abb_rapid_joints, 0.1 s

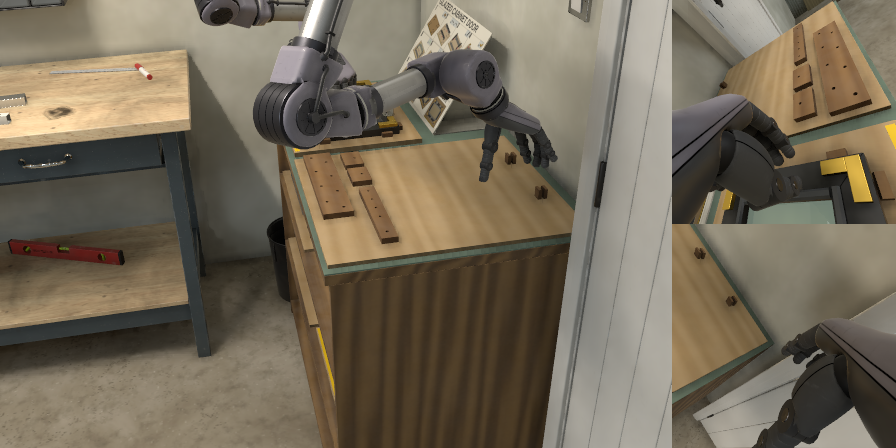R joints -42 14 136 0 -58 8, 256 -318 225, -1 -10 -100, 100 5 -2, 96, tips 15 -12 123, 26 105 124, 5 106 125, -16 106 122, -40 102 103. L joints -10 37 90 74 -80 -95, 301 392 101, 0 0 -100, -4 100 0, 20, tips 15 -29 124, 22 -65 126, 5 -65 125, -11 -40 66, -27 -38 59. Torso joints 730. Base. Camera -613 -1240 843, 42 76 -51, 86 -50 -4
T_ROB_R: MoveAbsJ [-42.1,14.1,136.1,0.0,-57.9,8.2], vmax, fine, tool0;
T_ROB_R: g_MoveTo 96.0;
T_ROB_R: Set_thumb [15.0,-12.0,123.1];
T_ROB_R: Set_index [25.9,105.4,124.4];
T_ROB_R: Set_middle [5.0,106.2,125.3];
T_ROB_R: Set_ring [-16.1,106.2,121.7];
T_ROB_R: Set_little [-39.7,102.0,103.2];
T_ROB_L: MoveAbsJ [-10.3,36.6,89.5,74.2,-80.2,-95.0], vmax, fine, tool0;
T_ROB_L: g_MoveTo 20.1;
T_ROB_L: Set_thumb [15.3,-29.4,124.2];
T_ROB_L: Set_index [22.0,-64.6,125.8];
T_ROB_L: Set_middle [5.0,-64.5,125.5];
T_ROB_L: Set_ring [-11.3,-40.2,66.0];
T_ROB_L: Set_little [-27.1,-37.7,59.2];
Set_torso [729.8];
Set_base [0.0,0.0,0.0];

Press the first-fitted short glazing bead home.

T_ROB_R: MoveAbsJ [-42.1,14.2,136.1,0.1,-57.9,8.3], vmax, fine, tool0;
T_ROB_R: Set_thumb [15.0,-11.9,123.1];
T_ROB_R: Set_ring [-16.1,106.2,121.8];
T_ROB_L: MoveAbsJ [-3.0,31.6,84.4,67.8,-90.1,-102.6], vmax, fine, tool0;
T_ROB_L: g_MoveTo 20.5;
T_ROB_L: Set_thumb [15.0,-28.6,124.7];
T_ROB_L: Set_index [22.0,-64.4,126.0];
T_ROB_L: Set_middle [5.0,-64.5,126.0];
T_ROB_L: Set_ring [-11.3,-40.5,66.1];
T_ROB_L: Set_little [-27.1,-37.7,60.0];
